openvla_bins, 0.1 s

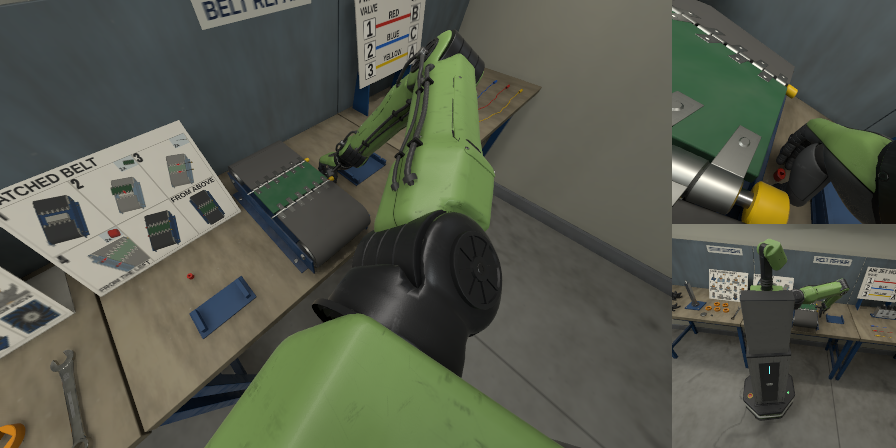R -26 -164 824, -2 52 85, -57 -71 42, 27, tips 15 26 125, 24 67 126, 6 68 126, -10 40 66. Base. Head -56 56. Camera 609, 0 -56 -83

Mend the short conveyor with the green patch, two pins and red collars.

128 128 128 128 128 128 59 127 124 129 128 129 128 128 128 128 127 127 128 128 128 128 128 128
